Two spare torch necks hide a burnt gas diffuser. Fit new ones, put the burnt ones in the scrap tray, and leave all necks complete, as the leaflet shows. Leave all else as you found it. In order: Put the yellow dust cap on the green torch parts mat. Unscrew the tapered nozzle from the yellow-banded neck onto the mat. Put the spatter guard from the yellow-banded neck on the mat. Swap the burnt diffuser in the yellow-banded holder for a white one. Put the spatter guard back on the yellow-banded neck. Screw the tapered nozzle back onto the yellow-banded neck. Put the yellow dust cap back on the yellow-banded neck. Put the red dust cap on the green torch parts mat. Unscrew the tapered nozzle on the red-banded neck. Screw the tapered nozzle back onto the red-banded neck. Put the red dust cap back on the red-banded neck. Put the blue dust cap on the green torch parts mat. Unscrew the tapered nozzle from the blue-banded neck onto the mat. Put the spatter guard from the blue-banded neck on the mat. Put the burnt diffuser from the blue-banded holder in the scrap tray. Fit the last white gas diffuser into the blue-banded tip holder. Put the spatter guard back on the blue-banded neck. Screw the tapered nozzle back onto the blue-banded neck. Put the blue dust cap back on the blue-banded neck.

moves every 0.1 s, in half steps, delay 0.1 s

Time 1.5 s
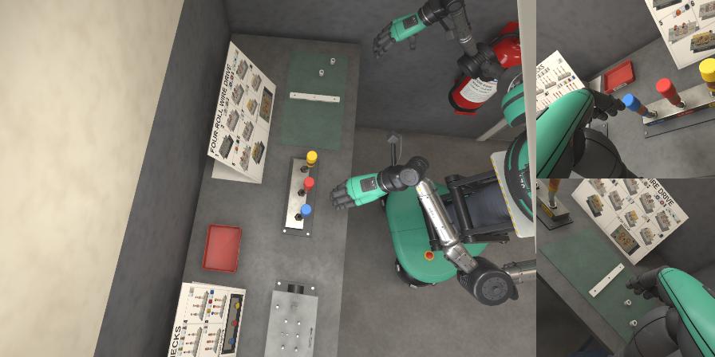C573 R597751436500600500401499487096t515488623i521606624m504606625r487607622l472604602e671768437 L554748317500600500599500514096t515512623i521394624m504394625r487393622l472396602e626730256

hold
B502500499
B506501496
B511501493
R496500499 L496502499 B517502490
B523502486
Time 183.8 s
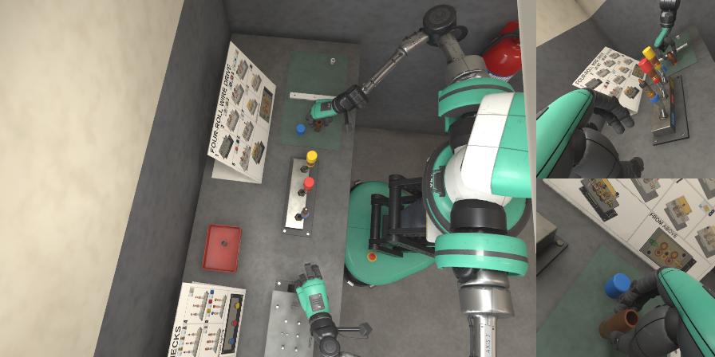C573 R537806398498600499401498514019t514527624i524561625m506561625r490543556l478542551e627735447 L524767257491591539521541411037t515479624i524427625m506427625r490459566l479460559e608713194

Rt500499500i500501500m500501500
Rt500499500i500502500m500502500
Rt500499500i500503500m500502500
Rt500498500i500503500m500503500
Rt500493500i500510500m500510500r500499504l500499503
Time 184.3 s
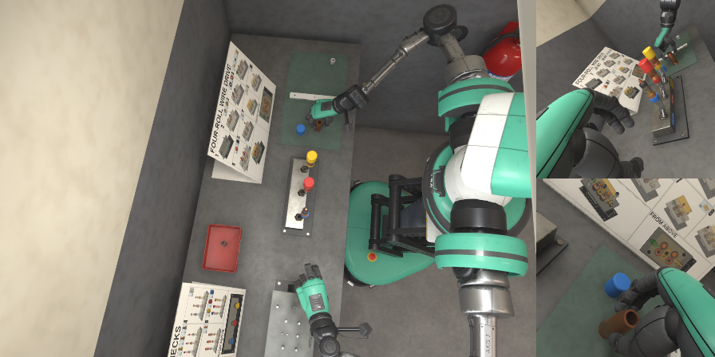C573 R537806398498600499401498514024t514525625i524563625m506563625r490543556l478542551e628735447 L524767257491591539521541411037t515479624i524427625m506427625r490459566l479460559e608713194

Rt501492500i500512500m500512500
Rt501494500r500498507l501498506
Rt501498500l500499504
Rr500500503l500500503
Rr500500502l500500502
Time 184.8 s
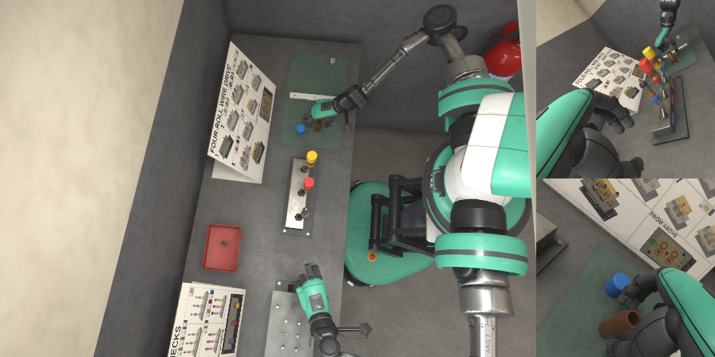C573 R537806398498600499401498514044t515517625i524576625m506576625r490541562l478540556e628735447 L524767257491591539521541411037t515479624i524427625m506427625r490459566l479460559e608713194

R500498500r500500502
R500484500
R500468500r500500502l501500501
R500450500
R502438501
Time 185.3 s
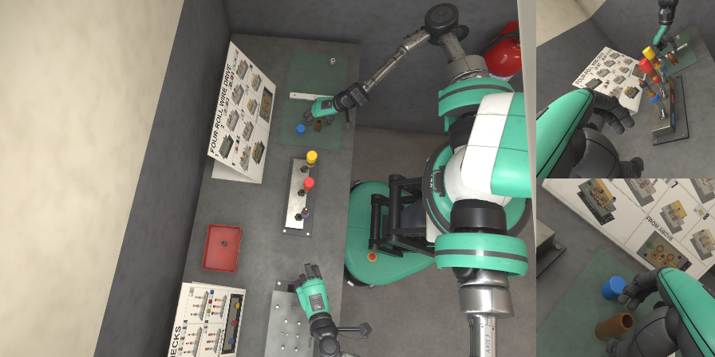C573 R537802398498600499401498514044t515517625i524576625m506576625r490541566l479540559e628734447 L524767257491591539521541411037t515479624i524427625m506427625r490459566l479460559e608713194

R504426501l500499501
R502418501
R500412496
R499412487
R494418476
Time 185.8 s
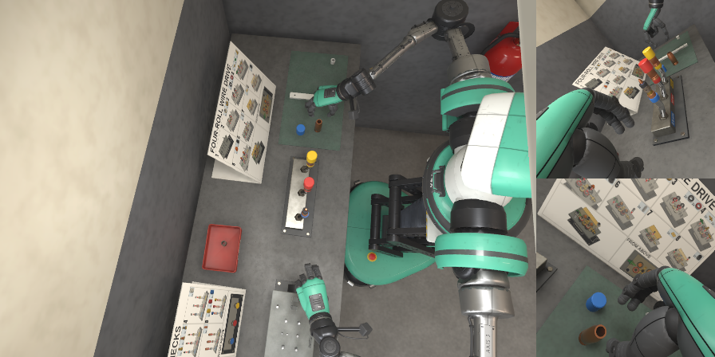C573 R538779397497600499401497514044t515517625i524576625m506576625r490541566l479539560e631728448 L524767257491591539521541411037t515479624i524427625m506427625r490459566l479460559e608713194

R490424464
R486430452
R486438441e432498487
R484456428
R481476420
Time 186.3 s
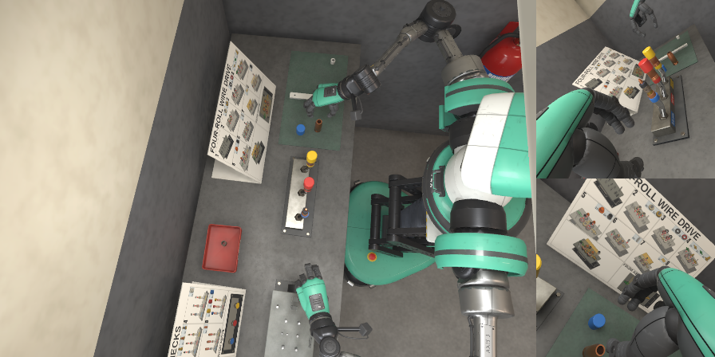C573 R535763386497600499401498514044t515517625i524576625m506576625r490541566l479539560e620728446 L524767257491591539521540411037t515479624i524427625m506427625r490459566l479460559e608713194

R479488415
R477492412
R480492411
R483492410501500498500
R486494411e424496441
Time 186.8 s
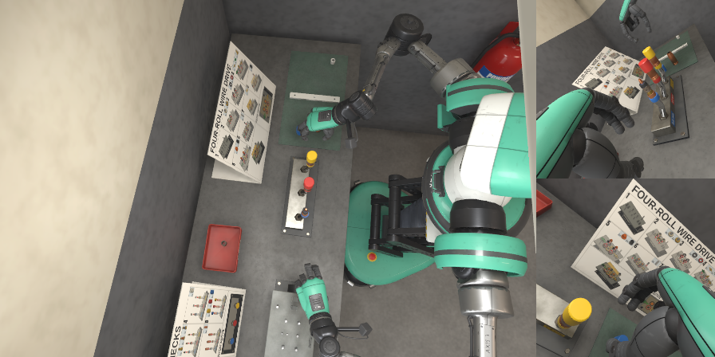C573 R529760361499600499401499514044t515517625i524576625m506576625r490541566l479539560e592731433 L524767257491591539521540411037t515479624i524427625m506427625r490459566l479460559e608713194

R488496414
R490496413
R491498411
R486500411
R486502413
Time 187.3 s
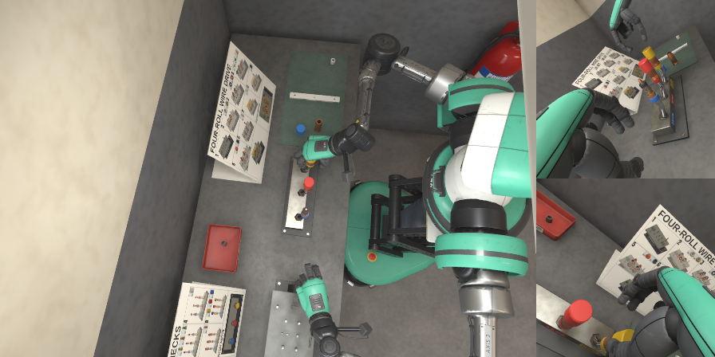C573 R526759340499600499401499514044t515517625i524576625m506576625r490541566l479539560e578730419 L524767257491591539521540411037t515479624i524427625m506427625r490459566l479460559e608713194

R486502413e458490424
R488500412
R488502414
R488512419500500500500
R489530438
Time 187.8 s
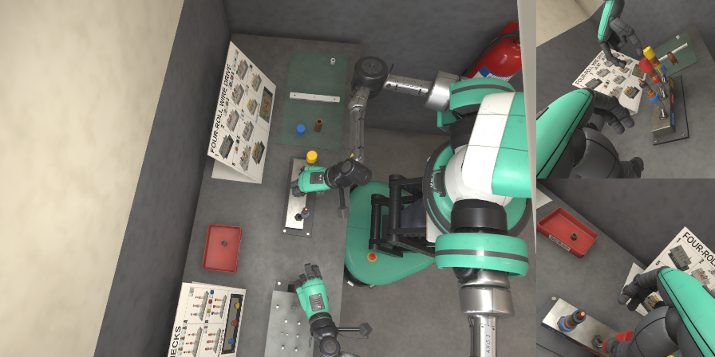C573 R522760315499600500401499514044t515517625i524576625m506576625r490541566l479539560e566729394 L524767257491591539521540411037t515479624i524427625m506427625r490459566l479460559e608713194

R494548459
R496556481
R500550496e500518500
R502538501
R502526501
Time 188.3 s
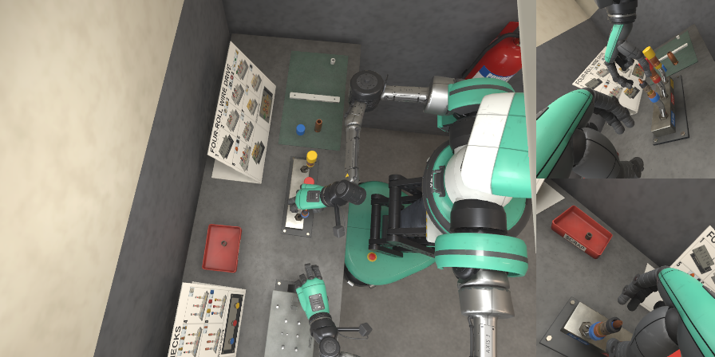C573 R521772309499600500401499514044t515517625i524576625m506576625r490541566l479539560e565733389 L524767257491591539521540411037t515479624i524427625m506427625r490459566l479460559e608713194

R501512498
hold
R502500501
hold
hold
R499504502
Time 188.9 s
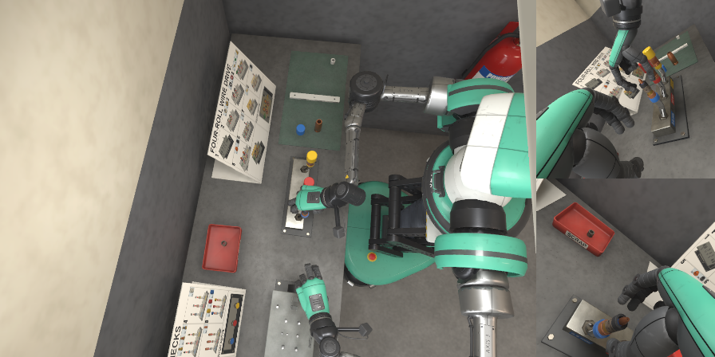C573 R521775309499600499401499514044t515517625i524576625m506576625r490541566l479539560e565735390 L524767257491591539521541411037t515479624i524427625m506427625r490459566l479460559e608713194

R499506502
hold
hold
hold
Rt500505500i500495500m500495500
hold
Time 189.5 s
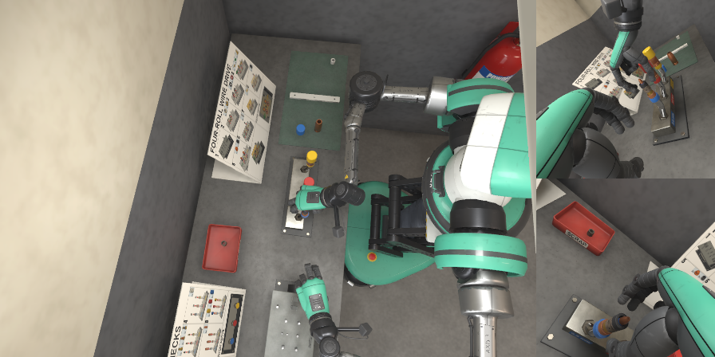C573 R521775309499600499401499514043t515517625i524576625m506576625r490541566l479539560e565735390 L524767257491591539521541411037t515479624i524427625m506427625r490459566l479460559e608713194

Rt500505500i500495500m500495500
Rt500505500i500495500m500495500
Rt500504500i500495500m500495500
Rt500505500i500495500m500495500
Rt500505500i500495500m500495500
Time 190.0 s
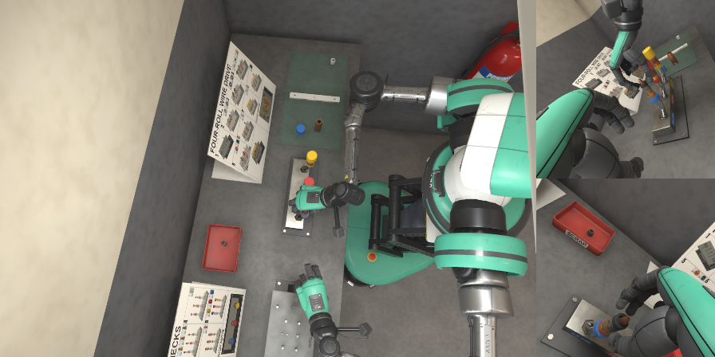C573 R521775309499600499401499514026t515526625i524567626m506567625r490541566l479539560e565735390 L524767257491591539521541411037t515479624i524427625m506427625r490459566l479460559e608713194

Rt500505500i500495500m500495500
Rt500505500i500494500m500495500
Rt500505500i500494500m500495500
Rt500505500i500494500m500495500
Rt500500499i500499500m500495500
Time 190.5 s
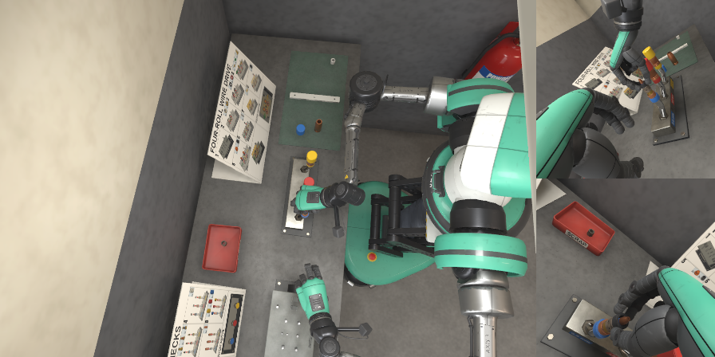C573 R521775309499600499401499514014t515531625i524560626m506560626r490541566l479539560e565735390 L524767257491591539521541411037t515479624i524427625m506427625r490459566l479460559e608713194

Rt500505499i499497499m500499499
Rt501512497i499495498m500497498r500500498l500501498
Rt501517495i499493497m500496497r500500497l501500497
Rt501513496i499494498l501500497
Rr500500497l501501497
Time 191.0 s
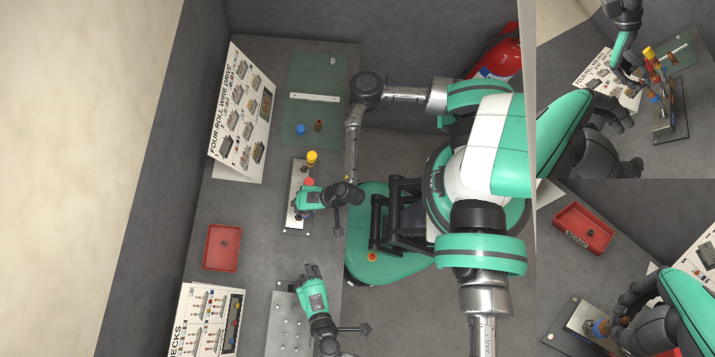C573 R521775309499600499401499514011t515533624i524559626m506559625r490541564l479539557e565735390 L524767257491591539521541411037t515479624i524427625m506427625r490459566l479460559e608713194

Ri498493498m500494498r500500497l501500497
R499494502l500500498
R499488502r500500497l500500498
R502484501
R502482501m500495498r500501497l500501498
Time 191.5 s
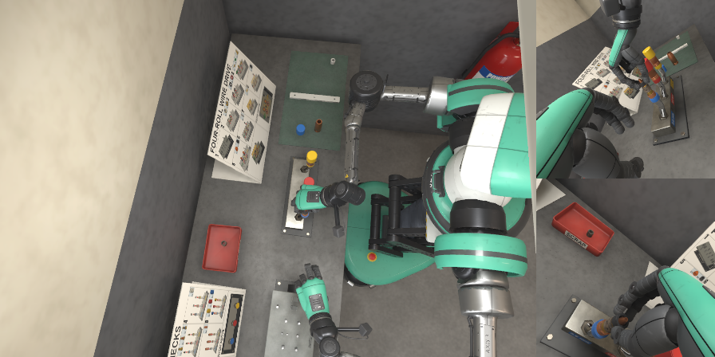C573 R521774310499600499401499514011t515532624i524559626m506559625r490540560l479540554e565735390 L524767257491591539521541411037t515479624i524427625m506427625r490459566l479460559e608713194

R502480501
R500480500
R500478500r500501498l500501499
R500478500
R500478500
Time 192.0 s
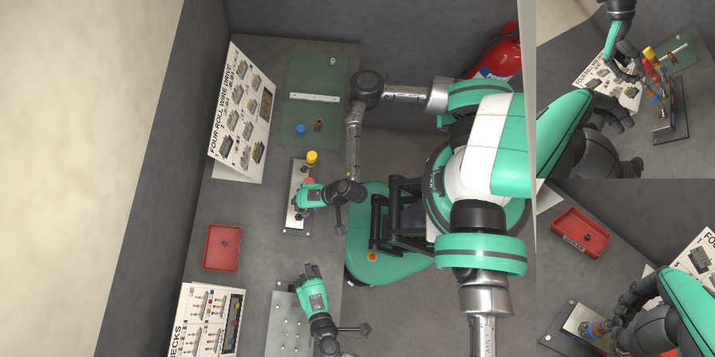C573 R521769310499600499401499514011t515532624i524559626m506559625r490542557l478541552e565733390 L524767257491591539521541411037t515479624i524427625m506427625r490459566l479460559e608713194

R498484499
hold
R500498500
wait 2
R501488509 Lt500502500i499498500m500498500
R502476518
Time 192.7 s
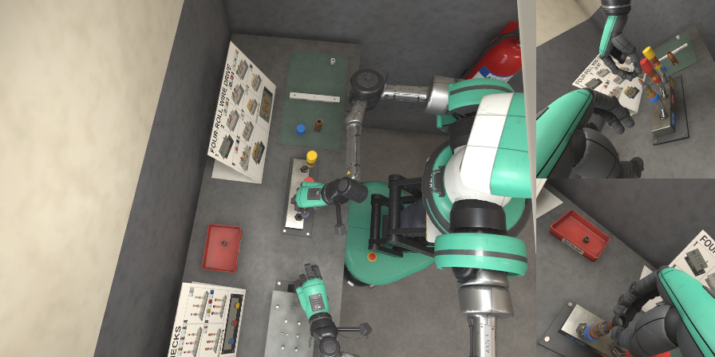C573 R521766309499600499401499514011t515532624i524559626m506559625r490542557l478541551e565731389 L524767257491591539521541411037t515479624i524427625m506427625r490459566l479460559e608713194

R504470534e506482530
R506474547 Li500499500
R506484562
R509494574
R509502585
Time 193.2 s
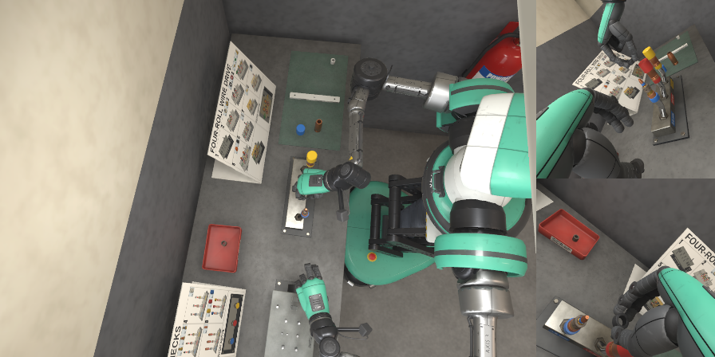C573 R522760319499600499401499514011t515532624i524559626m506559625r490542557l478541551e567729399 L524767257491591540521541411041t515481624i523425625m506425625r490459566l479460559e608713194

R508504591e541504579 L501498503
R510502592 L499494515497494497500e503504499
R512500592502500501500 L496490526493484495500e507500498
R513502590 L497488537490476492500
R511500590 L496484544488474491500e504490500
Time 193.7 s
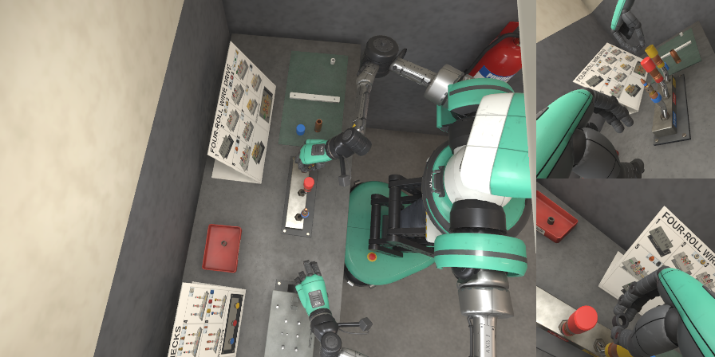C573 R525761345498600500401498514011t515533624i524559626m506559625r490542557l478541551e581730423 L524766261490593536528537412041t515481624i523425625m506425625r490459566l479460559e609713194

R510502592 L497484548488472491500
R508502593 L494480549489470494500
R506506592 L496482550488470491500
R503506593 L494480549488470491500
R506512592t502512496m499495497r500501499l500501499 L495484552488470491500
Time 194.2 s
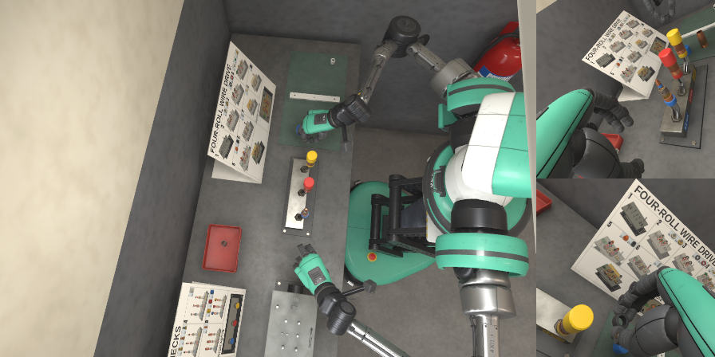C573 R527762369498600500401498514011t515533624i524559626m506559625r490542557l478541551e600731438 L523761273491597523553524419041t515481624i524425625m506425625r490459566l479460559e606703197

R510516592 L497486554490470492500
R511522590t502513496m500494497 L497492554490472492500
R509526589i499492497 L495496552488472491500
R506526586t502514496 L497498552488470491500e475388623
R505526583t502516495i498491497m500493497 L501500554488472491500e478420609
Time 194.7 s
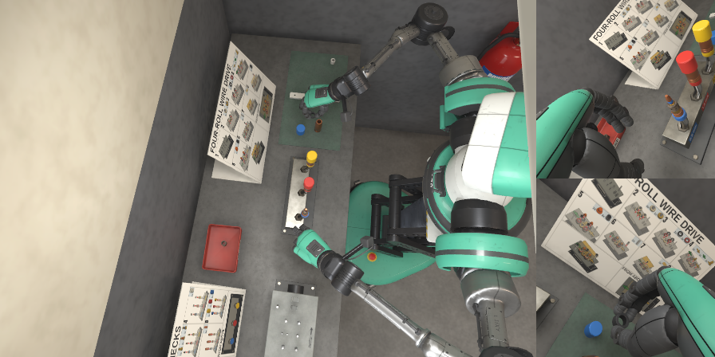C573 R529767391498600500401498514011t516533624i524559626m506559625r490543556l478542550e617730445 L522759285494599511572512432041t515481624i524425625m506425625r490459566l479460559e599677214

R505528577499500502500i498492497 L504502551490474492500e474472557
R504530568 L500500545492474493500e469498525
R503542559 L495498541493476495500e466504521
R504558553 L494500545494482498500e464506523
R504574546 L496504550496490499500e459514517
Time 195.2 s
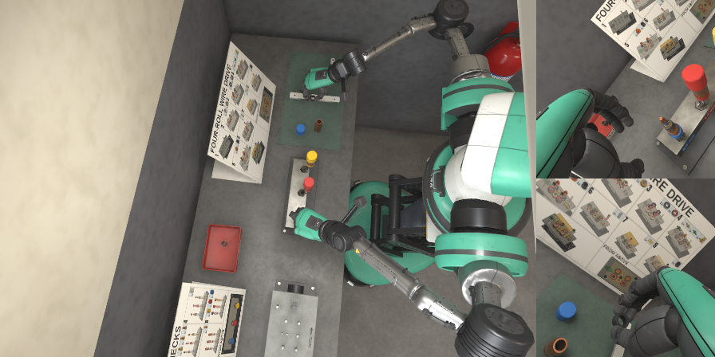C573 R530775410498600500401498513011t516533624i524559625m507559625r490543556l478542550e631728448 L522760297499600501586501450041t515481624i524425625m506425625r490459566l479460559e592668230

R504582534 L498510551e457520512
R500582523 L502520541e459524508
R498582512 L502534529e459526506
R498578506 L501544515e461530500
R500570504 L500550506e462536494
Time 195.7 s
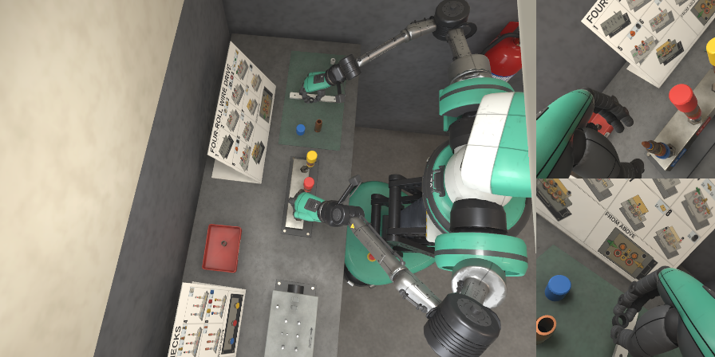C573 R531796419498600500401498513011t516533624i524559625m507559625r490543556l478542550e633730448 L522764309500600499589499454041t515481624i524425625m506425625r490459566l479460559e581673234

R501562503 L501550503e464544487
R502552501 L502544501e468546482
R501540498 L502538501e474542484
R503526499 L501528498e482532487
R503518499 L500518500
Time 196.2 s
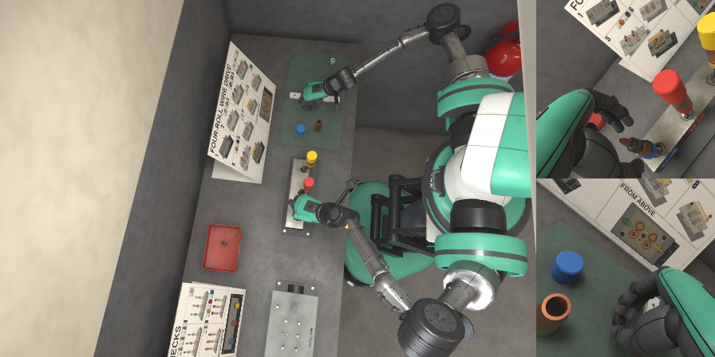C573 R531812419498600500401498513011t516533624i524559625m507559625r490543556l478542550e630734447 L522776310500600499589500454041t515481624i524425625m506425625r490459566l479460559e572683231

hold
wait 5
R500498500
hold
hold
Rt501515495m499494498
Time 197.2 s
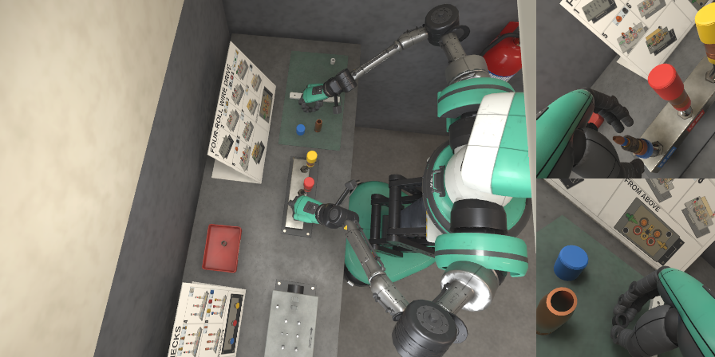C573 R531814419498600500401498514011t516533624i524559625m507559625r490543556l478542550e629734447 L522778310500600499589500454041t515481624i524425625m506425625r490459566l479460559e570686230

hold
R500500500 L501500498e498508493
R500504500 L499502497
R500506500 L499504497e496518488
R500506500 L499504497
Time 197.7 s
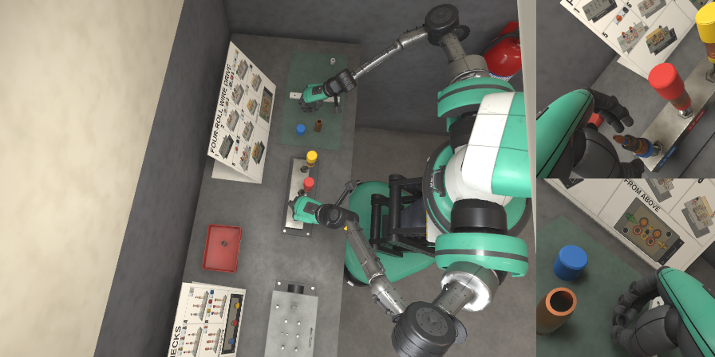C573 R531814419498600500401498514011t516533624i524559625m506559625r490543556l478542550e629734447 L522779310500600499589500454041t515481624i524425625m506425625r490459566l479460559e570687229

R500504500 Le498516489
hold
L500500500
hold
hold
Rt500508498i499496499m500497499 Lt500495500i500505500m500505500
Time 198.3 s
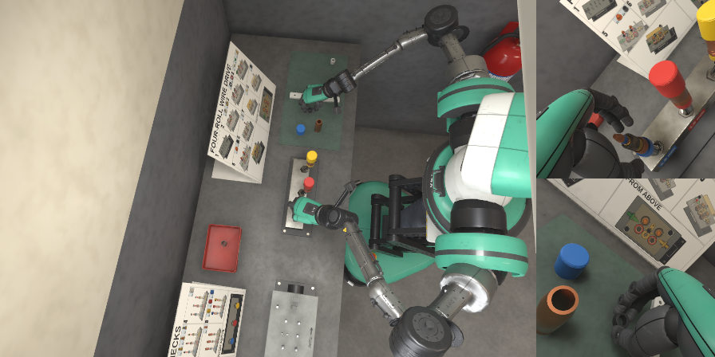C573 R531815419498600500401498514010t516533624i524559625m506559625r490543556l478542550e629735447 L521779309500600499589500454041t515481624i524425625m506425625r490459566l479460559e570690227

Rt500499500i500499500m500499500
Ri500501500m500501500 Li500505500m500505500
Rt500498500i500501500m500501500 Lt500496500i500505500m500505500
Rt500498500i500502500m500502500 Li500505500m500505500
Rt500497500i500503500m500503500 Lt500497500i500505500m500505500
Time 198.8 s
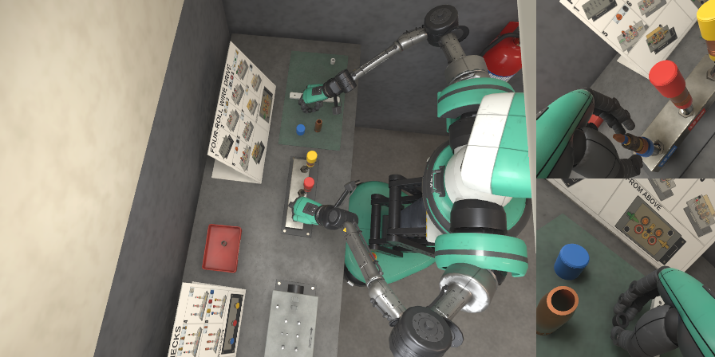C573 R531815419498600500401498514014t515532624i524561626m506561626r490543556l478542550e629735447 L521779309500600499589500454029t515476624i524432625m506432625r490459566l479460559e570690227

Rt500490500i500511499m500510499r500500503l500498503 Lt500496500i500505500m500505500
Rt500482500i500518499m500516499r500499504l500499503 Lt500496500i500505500m500505500
Rt500481500i499515499m500512500r500498507l501498506 Lt500496500i500505500m500505500
Rt500484500i499506500l500499503 Lt500496500i500505500m500505500
Rt499489500i500499501r500500504l501498504 Lt500496500i500505500m500505500
